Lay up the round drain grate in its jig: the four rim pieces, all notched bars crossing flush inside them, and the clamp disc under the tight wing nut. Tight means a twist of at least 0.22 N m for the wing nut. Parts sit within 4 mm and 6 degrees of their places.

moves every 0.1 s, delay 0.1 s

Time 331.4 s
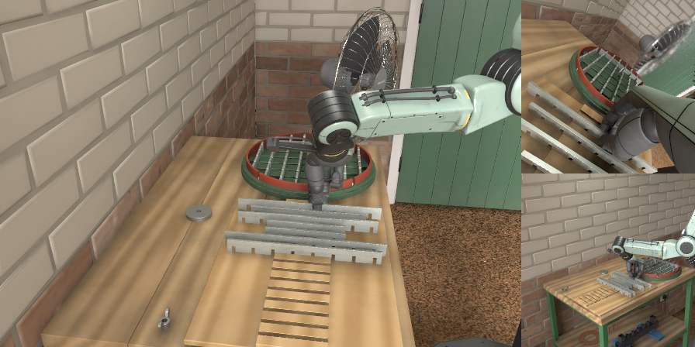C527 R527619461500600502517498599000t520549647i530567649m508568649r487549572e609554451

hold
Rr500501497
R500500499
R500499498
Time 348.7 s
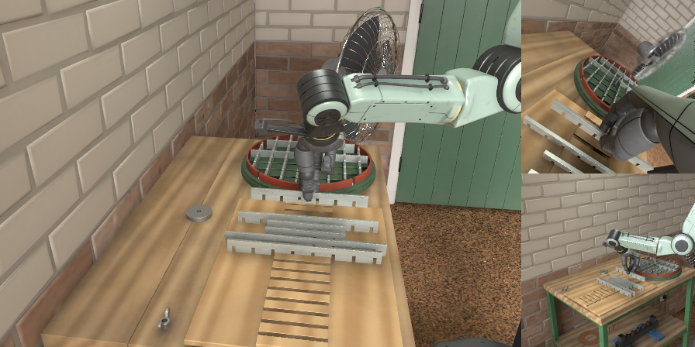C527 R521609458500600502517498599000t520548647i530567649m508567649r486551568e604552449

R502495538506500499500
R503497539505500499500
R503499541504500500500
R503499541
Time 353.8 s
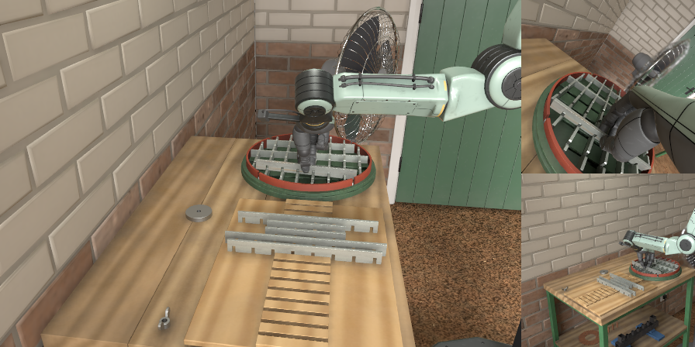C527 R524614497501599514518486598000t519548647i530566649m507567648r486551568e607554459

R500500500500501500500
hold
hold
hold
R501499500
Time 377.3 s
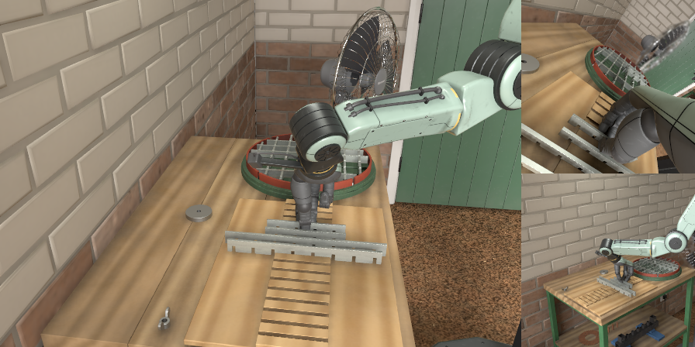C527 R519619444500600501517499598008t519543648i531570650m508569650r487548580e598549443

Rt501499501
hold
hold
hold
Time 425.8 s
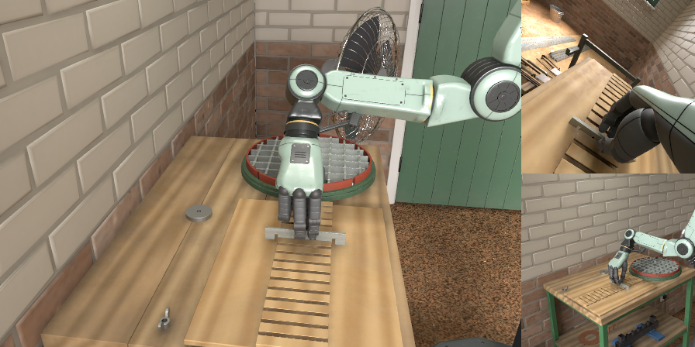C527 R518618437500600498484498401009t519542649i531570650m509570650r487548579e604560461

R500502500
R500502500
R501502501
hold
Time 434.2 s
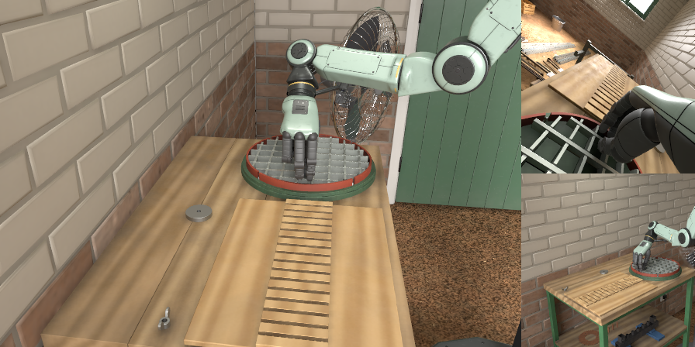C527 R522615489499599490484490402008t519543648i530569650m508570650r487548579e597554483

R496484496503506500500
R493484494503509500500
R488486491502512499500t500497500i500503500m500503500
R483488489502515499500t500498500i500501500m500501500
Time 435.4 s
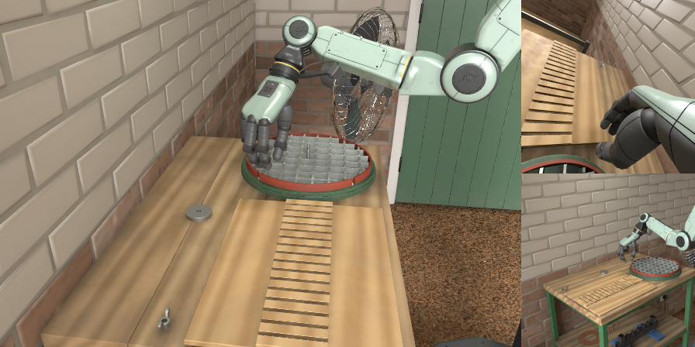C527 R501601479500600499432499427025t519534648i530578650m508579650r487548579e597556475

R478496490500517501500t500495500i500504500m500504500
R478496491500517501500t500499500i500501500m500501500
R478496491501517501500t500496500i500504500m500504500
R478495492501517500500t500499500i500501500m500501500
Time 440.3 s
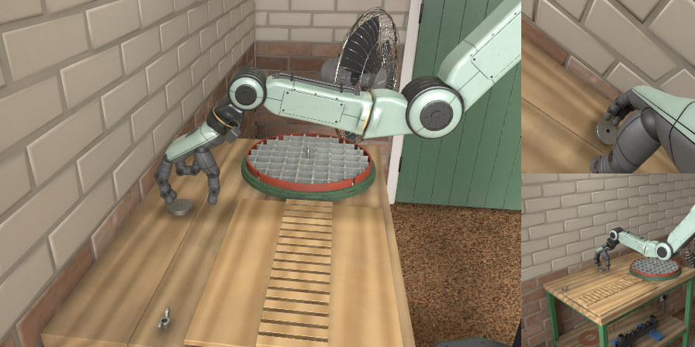C527 R461618468499600500401499516070t519512649i531601650m508601650r487548579e577569463

R495500503
R496500503
R496501503
R496501504
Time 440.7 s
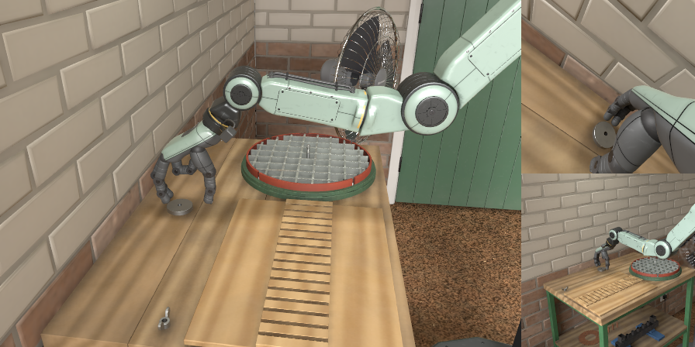C527 R458619470499600500401499516070t519512649i531601650m508601650r487548579e575567463

R496500504
R495499503
R495500503
R496501503
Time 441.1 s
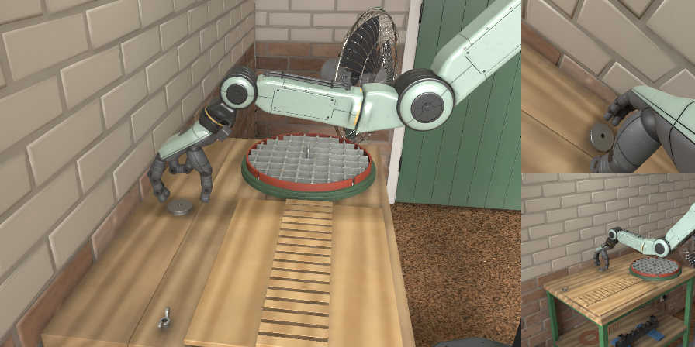C527 R457619471499600500401499516070t519512649i531601650m508601650r487548579e573566464

R496501503
R496502502
R496503502
R497503501
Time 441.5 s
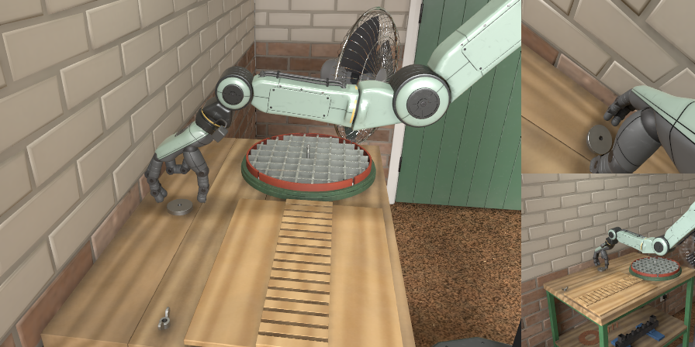C527 R455619472499600500401499516070t519512649i531601650m508601650r487548579e571564465

R498503501
hold
hold
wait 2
R500501499
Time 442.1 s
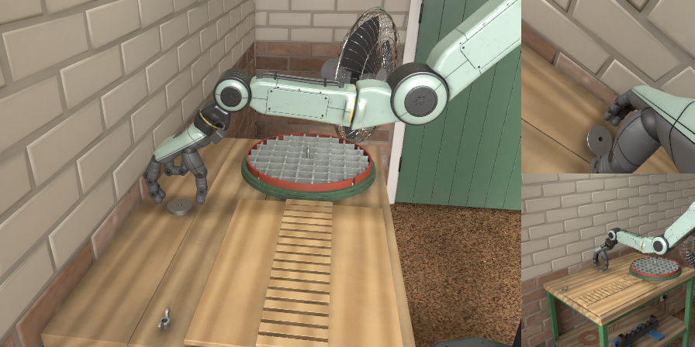C527 R454621473499600500401499516070t519512649i531601650m508601650r487548579e570563465

hold
R500502499
hold
R499502500
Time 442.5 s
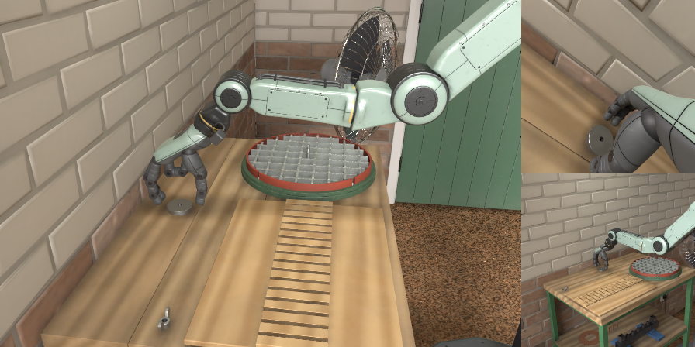C527 R454621473499600500401499516070t519512649i531601650m508601650r487548579e570563465

R499502500
R500502500
R501502499
R501503499
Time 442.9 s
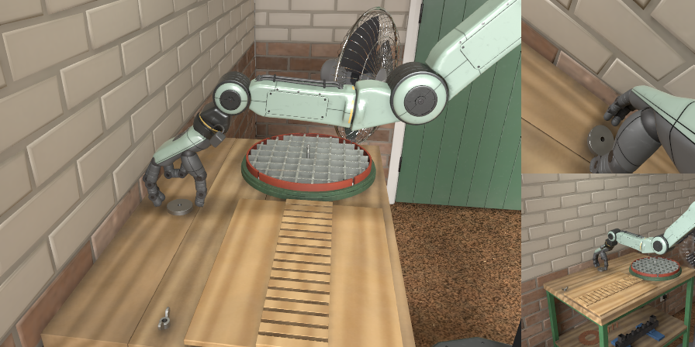C527 R453622473499600500401499516070t519512649i531601650m508601650r487548579e570563465

R501503499
hold
R500502500
R500503500
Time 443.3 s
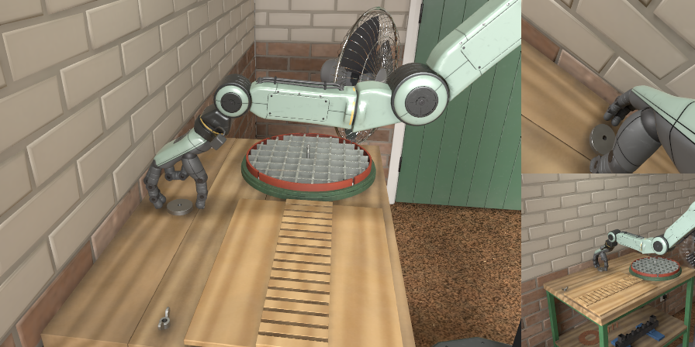C527 R454623472499600500401499516070t519512649i531601650m508601650r487548579e570563464

R500503500
R500503500
hold
R500502500
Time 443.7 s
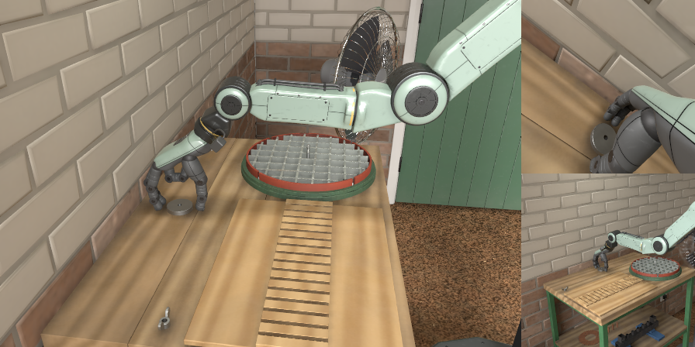C527 R454624472498600500401498516070t519512649i531601650m508600650r487548579e570563464

hold
R500500500
hold
hold
Rm500501500
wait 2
Rt500501500i500499500m500498500
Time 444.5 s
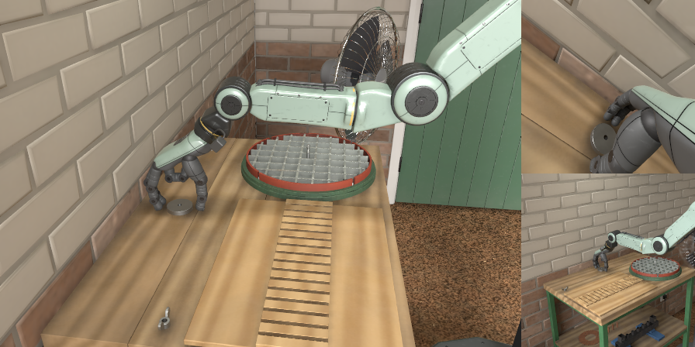C527 R454624472498600500401498516070t519512649i531601650m508600650r487548579e570563464

Rt500504500i500496500m500495500
hold
Rt500504500i500496500m500496500
Rt500501500i500499500m500499500
Rt500507499i500496499m500497499r500500499
Rt501514498i500493499m500493498r500500496
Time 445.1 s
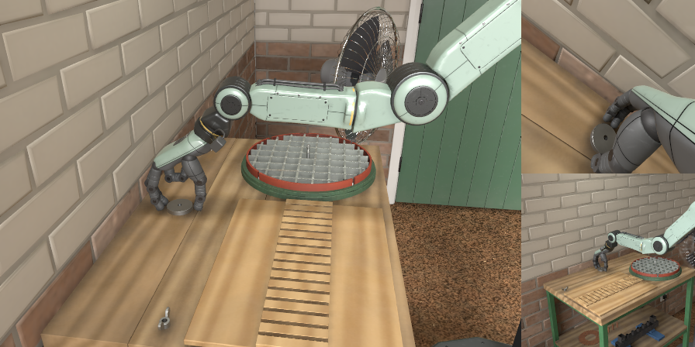C527 R454624472498600500401498516061t519516649i531597650m508595650r487548579e570563464

Rt501517497i500491499m500491498
Rt500497501i500500501m500501501r500500502
Rt500501501i500500501m500500501
Rt500508499i500496500m500496500r500501500
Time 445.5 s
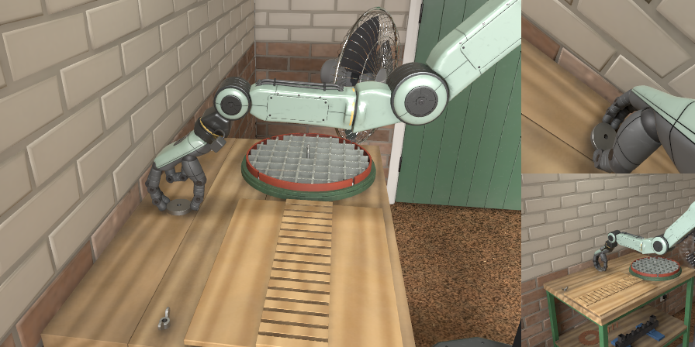C527 R454624472498600500401498516050t520523648i531592650m508592649r487548577e570563464

Rt501517497i499492498m500493498r500500496
Rt501516497m500493498
Rt501517497i499490499m500491498r500500497
Rr500500497
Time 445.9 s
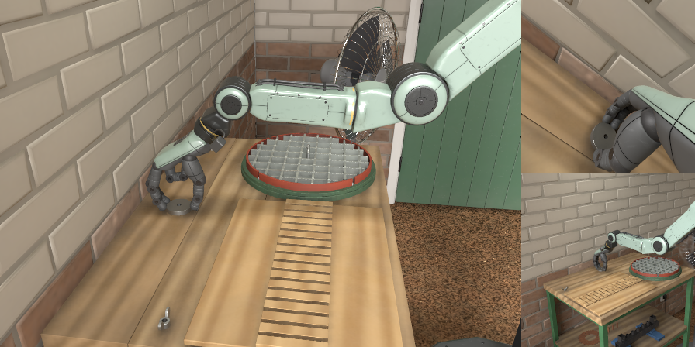C527 R454624472499600500401499516048t520524648i531591649m508591649r487548575e570563464

Rr500500497
Rr500501497
Rr500501497
hold
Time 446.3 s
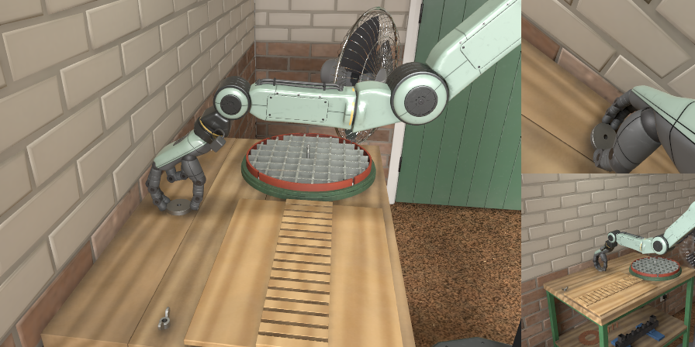C527 R454624472499600500401499516048t520524648i531591650m508591649r487549572e570563465

Rr500501497
hold
hold
Rr500502499
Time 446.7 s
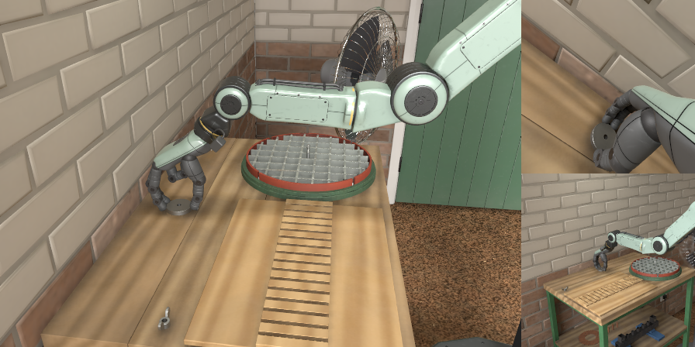C527 R454624472499600500401499516048t519524648i531591650m508591649r487550568e570563465

R500499499
R500497499
R500495499
R499494500
R500497500t502514497i499492498m500492498
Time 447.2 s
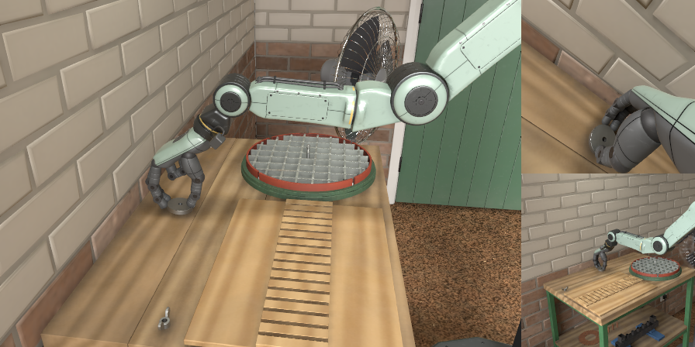C527 R454623472499600500401499516038t519530648i530587650m508587649r487552567e570563464

R500496501i499492498m500492499
R500495501t501515497
R500495501t501516496
Rt501517496i500492499m499493498
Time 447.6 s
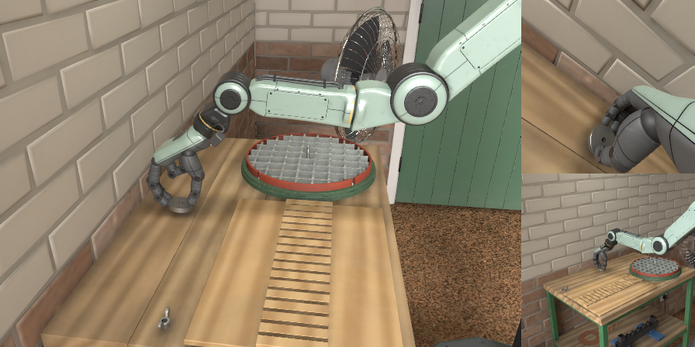C527 R454621472499600500401499516037t519530648i530585649m508585649r487552567e570563464

hold
R500498500
hold
hold
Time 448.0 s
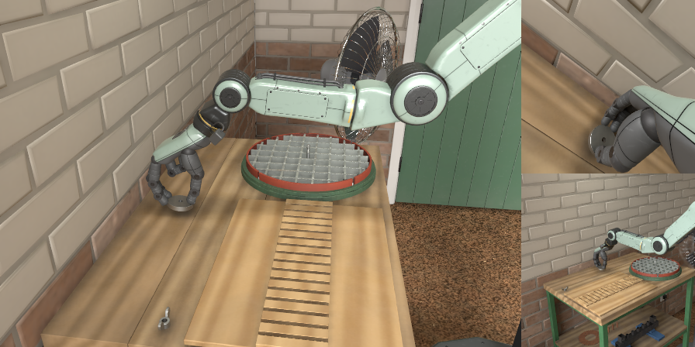C527 R453621472499600500401499516036t519530648i531585650m508585649r487552567e570563465

hold
hold
hold
hold
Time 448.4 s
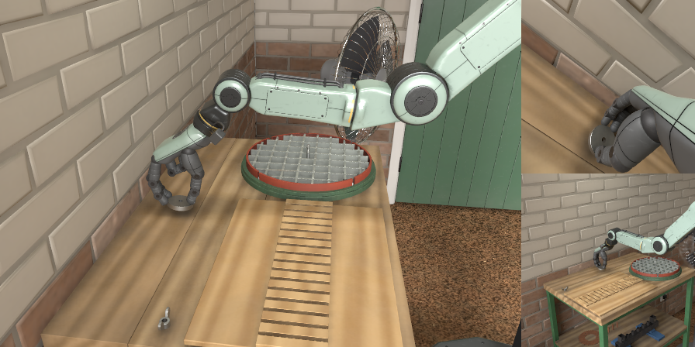C527 R454621472499600500401499516036t519530648i531585650m508585649r487552567e570563465

R500499500
Ri498491498m500493498
hold
hold
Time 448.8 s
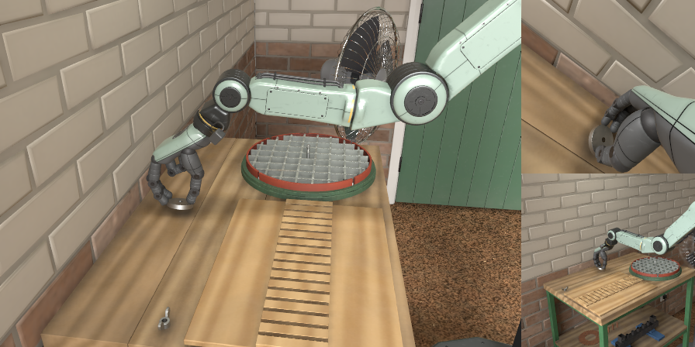C527 R453621472499600500401499516036t519530648i531585650m507584649r487552567e570563465

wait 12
R500500500
R500501501
R500501501
R500501500
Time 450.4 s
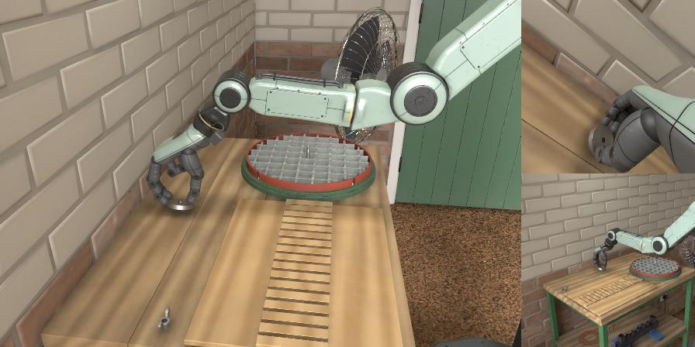C527 R453621472499600500401499516036t519530648i531585650m507584649r487552567e570563465

hold
R501502499
Rt502510498i499495499m501497499r500498503
Rt501499500i500502500m501503501r500498506
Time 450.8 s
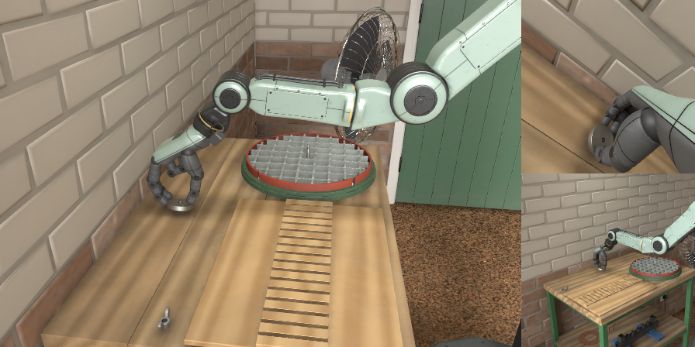C527 R453621472498600500401498516035t519530648i531585650m507584649r487552567e569563465

Rt500486501i501510501m500509501r500497509
Rt499484502i501510501r500499507
Rr500499506
hold
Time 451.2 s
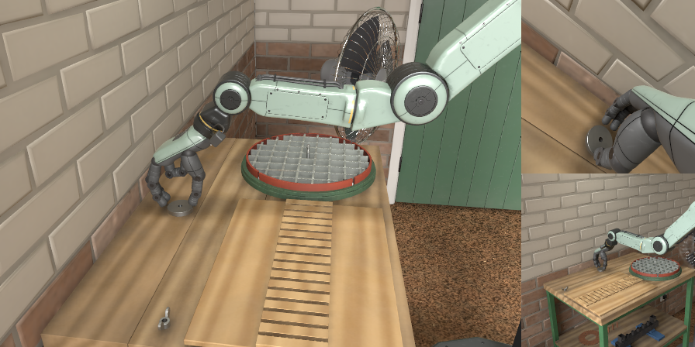C527 R454622472498600500401499516044t519526648i531589650m508589649r487549575e570563465

hold
Rr500500501
hold
Rt501499500
Rt501496500i500504500m500504500
Rt500494500i500506500m500506500
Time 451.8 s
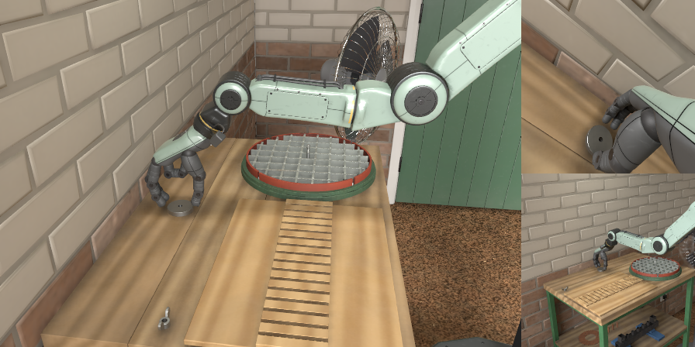C527 R454622472499600500401499516053t519520649i531592650m508592650r487549580e570563465

hold
hold
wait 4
R500500499
R501501499
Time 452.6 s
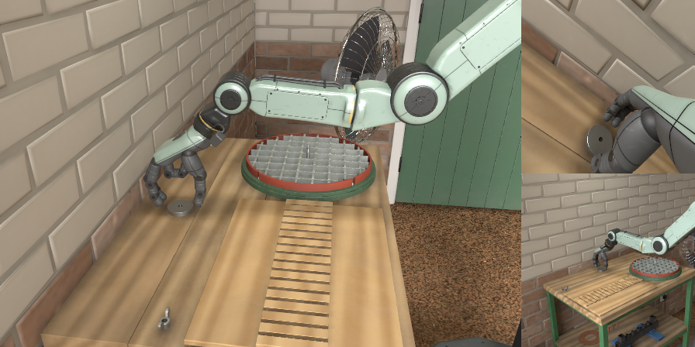C527 R454622472499600500401499516064t519515649i531598650m508598650r487549580e570563465

R501502499
hold
R500501499
R501501499
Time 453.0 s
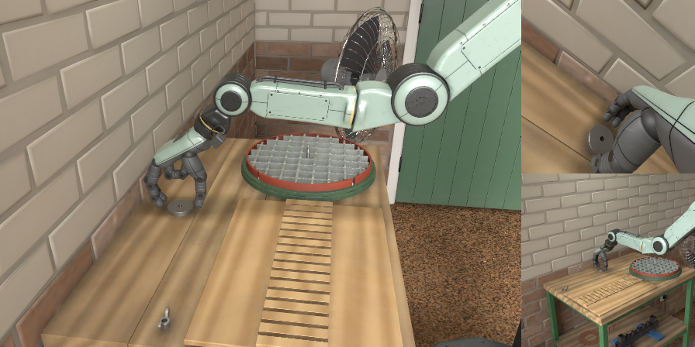C527 R454622472499600500401499516064t519515649i531598650m508598650r487549580e570563464

R501501499
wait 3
Rt500505500i500496500m500497500
R500500500t500507500i500495500m500495500
Ri500495500
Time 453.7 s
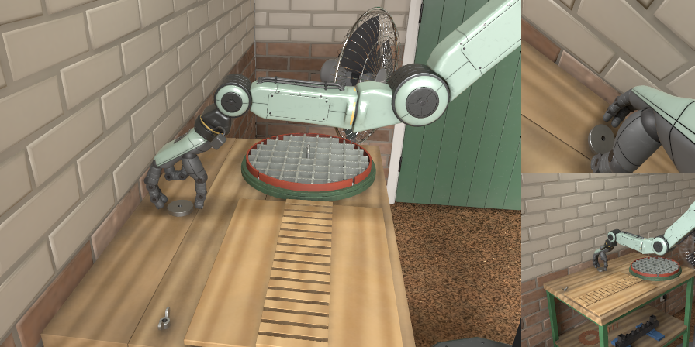C527 R454623472499600500401499516062t519516649i531597650m508597650r487549580e570563464

Rt500504500i500495500m500495500
Rt500504500i500495500m500495500
Ri500495500m500496500
Rt500504500i500495500m500496500
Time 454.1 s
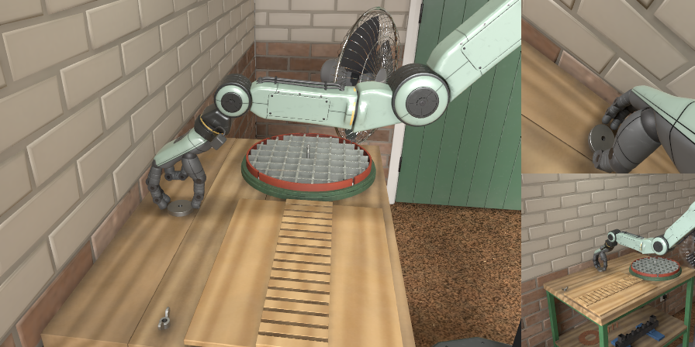C527 R454623472499600500401499516050t519522649i531591650m508591650r487549580e570563464

Rt500500499i500495500m500496500
Rt500499500i499500500m500496500
Rm500496500
R500501500t500501500i500499500m501500500
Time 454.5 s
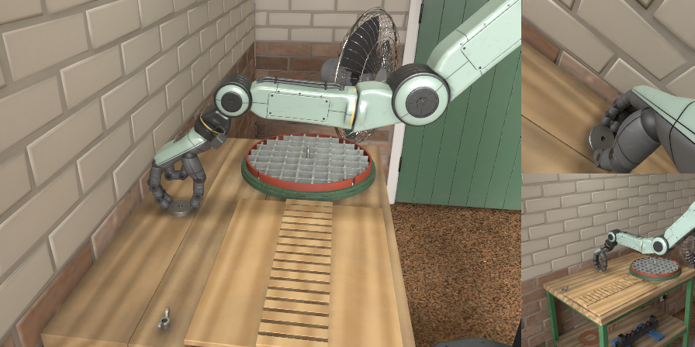C527 R454623472498600500401498516044t519523649i530586650m508585650r487549580e570563464

Rt501507499i500495499m500498499r500500499
Rr500500497
Rt500506499m500497499r500500496
Rt500505499i500497500r500500496
Rt500504499m500497499r500500497
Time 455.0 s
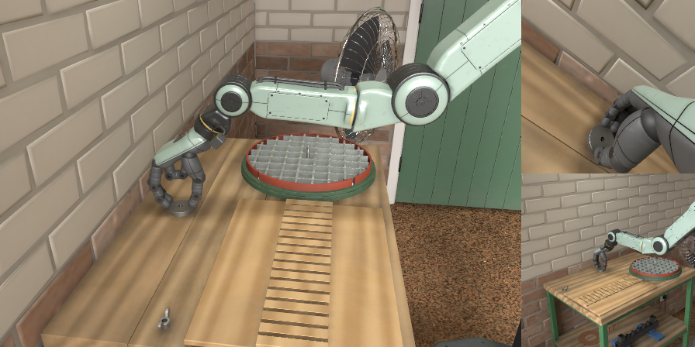C527 R454622472498600500401498516036t520529648i530582649m508585649r487549577e570563464

Rt500504500i500497500m500496500r500501497
Rt501506499m500496499r500501497
Rt501507499r500501497
Rt501508498i499498499m500495498
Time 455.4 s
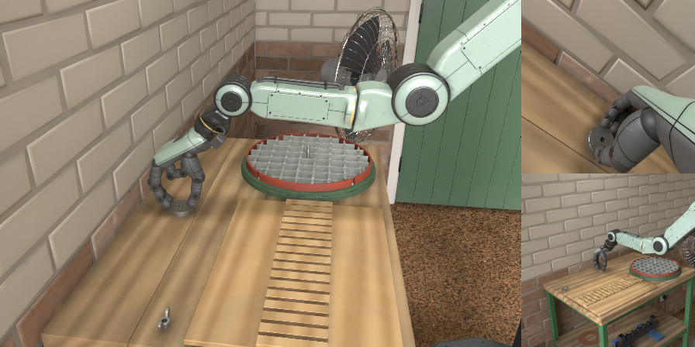C527 R454622472498600500401498516033t520530648i531580649m508584650r487549573e570563464

Ri499497499r500501498
R500501500t501509498m500494498r500501498
R500500500t501510498i500496499r500501498
R501499500r500501498
R500497500
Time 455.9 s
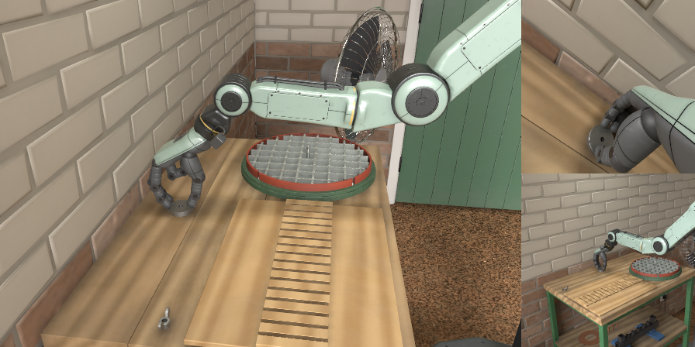C527 R454622472498600500401498516033t520530648i530580649m508584649r487551569e570563464

R500495500
R500494499
R500494499
R500495500
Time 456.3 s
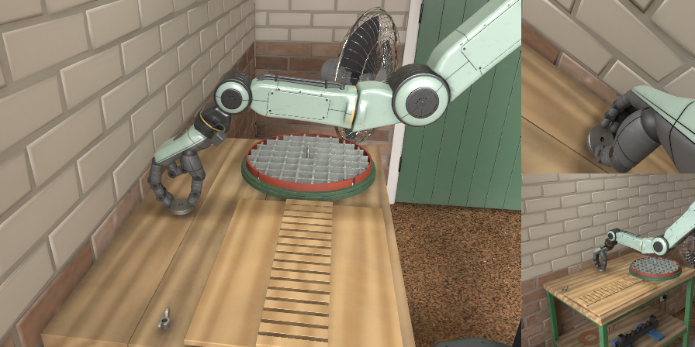C527 R454621471499600500401499516033t520530648i531580649m508584649r487552568e570564464

R500495501
R500496500
hold
hold
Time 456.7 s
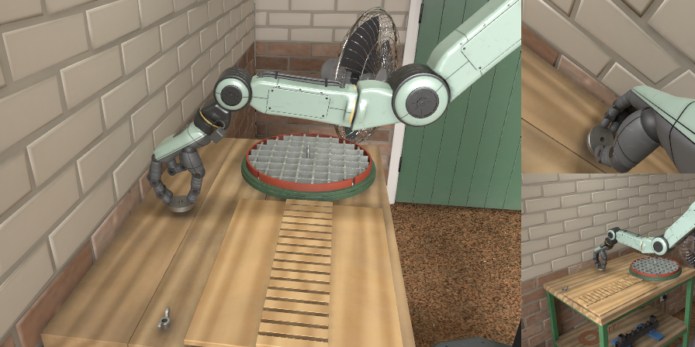C527 R454620471499600500401499516033t520530648i531580649m508584649r487552568e570564464

R500499500
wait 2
R501495501
R503491503
R506486504
R509483504
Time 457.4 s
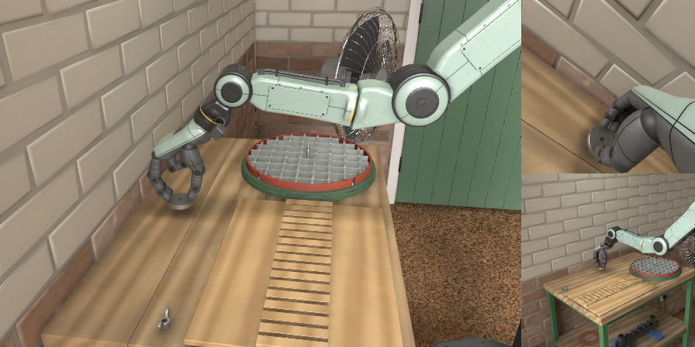C527 R454618472498600500401498516033t520530648i531580649m508584649r487552568e571564464

R515482509
R521483514
R524486516
R525488517
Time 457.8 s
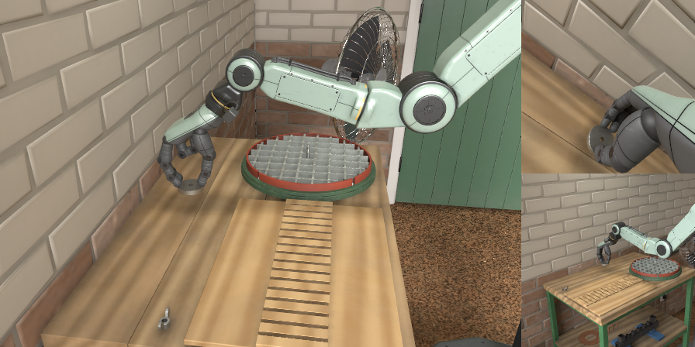C527 R461610476498600500401498516033t520530648i531580649m508584649r487552568e576568466

R525491517
R524492517
R524493518
R525493519
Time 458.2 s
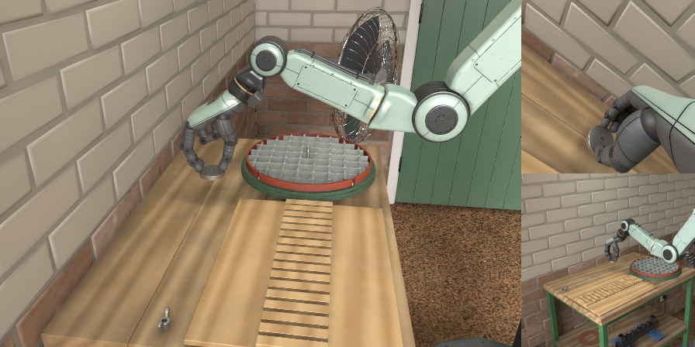C527 R472606483498600500401498516033t520530648i531580649m508584649r487552568e584574468

R526495518
R527496518
R526497518
R525497518
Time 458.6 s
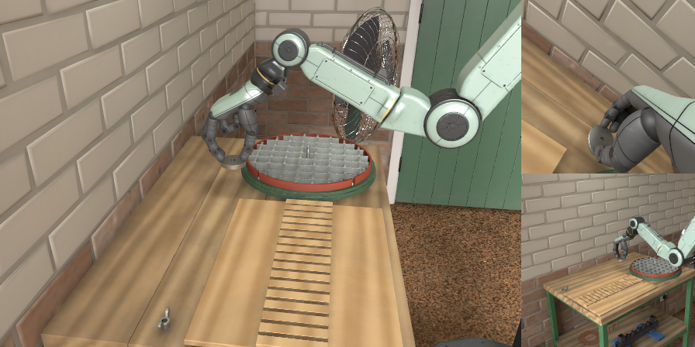C527 R483604491498600500401498516033t520530648i531580649m508584649r487552568e591578471

R526498519
R527499519
R527499518
R526499519
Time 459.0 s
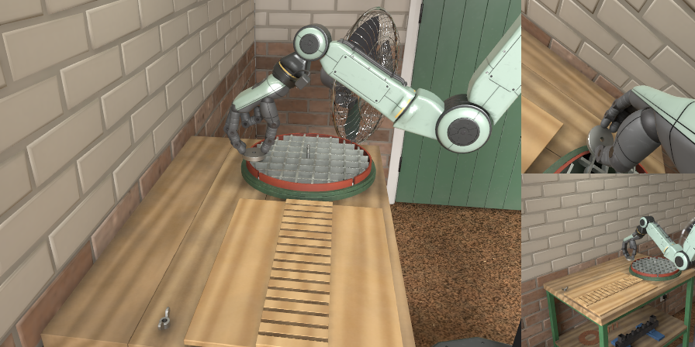C527 R495603499498600500401498516033t520530648i531580649m508584649r487552568e599582473

R526498518
R527499517
R526498517
R525498517
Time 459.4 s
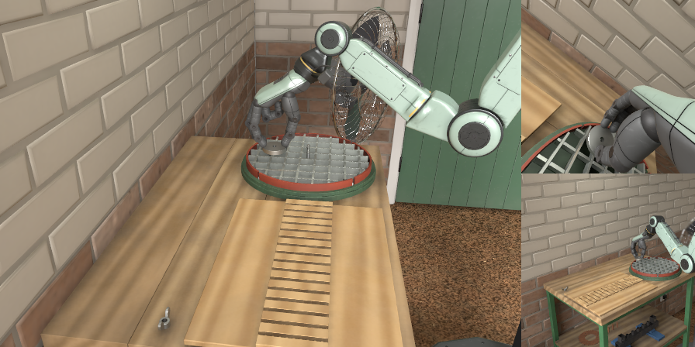C527 R505602506498600500401498516033t520530648i531580649m508584649r487552568e607584474

R525498517
R526500517
R524500515
R521501513
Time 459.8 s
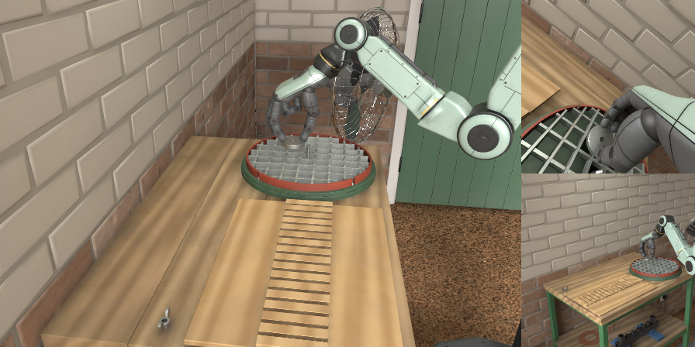C527 R518602515498600500401498516033t520530648i531580649m508584649r487552568e613586475

R516503510
R512505508
R508504505
R504502502
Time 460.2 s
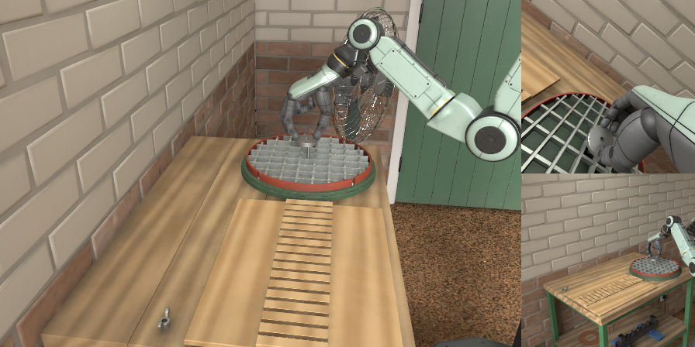C527 R526603520498600500401498516033t520530648i531580649m508584649r487552568e617587475

R502501501
hold
hold
hold
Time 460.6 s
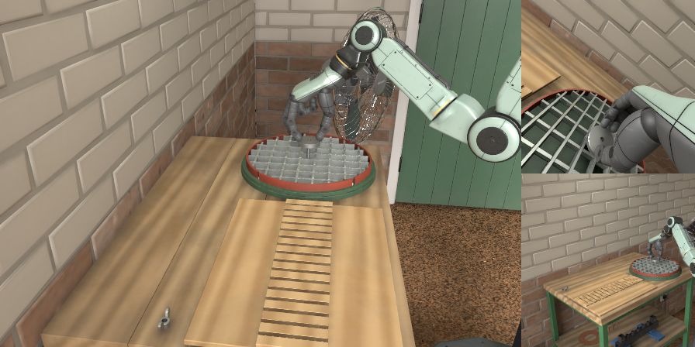C527 R527604520498600500401498516033t520530648i531580649m508584649r487552568e618587475

hold
R500499501
hold
R499499500
R499500500
R500501500
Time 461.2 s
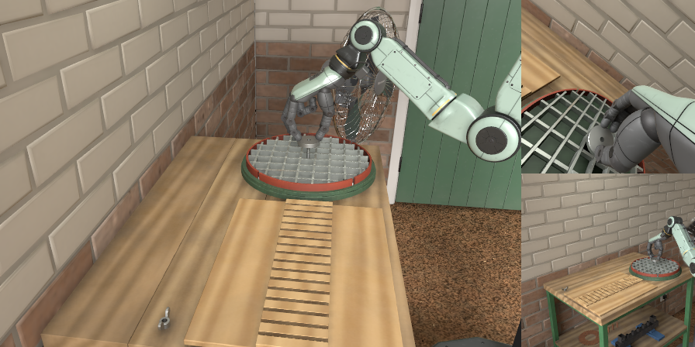C527 R527604521499600500401499516033t520530648i531580649m508584649r487552568e618587475

hold
R500501500
hold
hold
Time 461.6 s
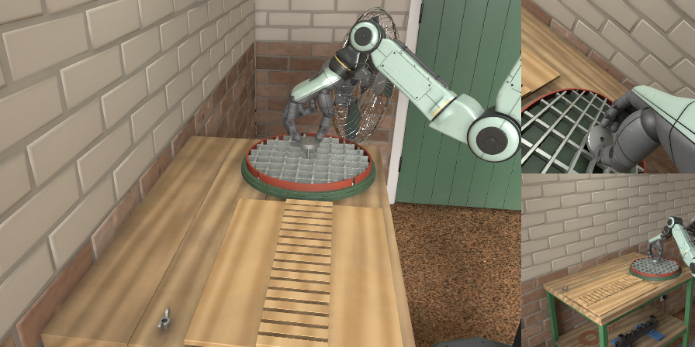C527 R527605521499600500401499516033t520530648i531580649m508584649r487552568e618587475

R500501500
R500501499
R500501499
R500501500
